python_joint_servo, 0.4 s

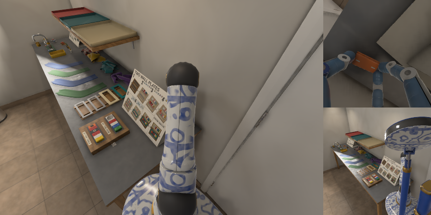R joints 41 40 -10 99 10 42 -70, 380 -365 44, 1 0 -100, 97 22 1, 32, tips 0 -51 148, 9 6 147, -8 6 147. Torso joints 476. Base. Head -39 45. Camera 4 100 743, 55 -44 -70, -63 -78 0
arm.servo_j([0.724, 0.696, -0.175, 1.726, 0.177, 0.731, -1.215])
arm.gripper.move(0.032)
arm.move_thumb(0.000, -0.051, 0.148)
arm.move_index(0.009, 0.006, 0.147)
arm.move_middle(-0.008, 0.006, 0.147)
torso.move(0.476)
base.move(0.000, 0.000, 0.000)
head.move(-0.677, 0.782)

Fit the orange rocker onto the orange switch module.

arm.servo_j([0.811, 0.485, -0.159, 2.012, 0.295, 0.658, -1.198])
arm.gripper.move(0.028)
arm.move_thumb(0.000, -0.047, 0.147)
arm.move_index(0.009, 0.005, 0.146)
arm.move_middle(-0.009, 0.005, 0.147)
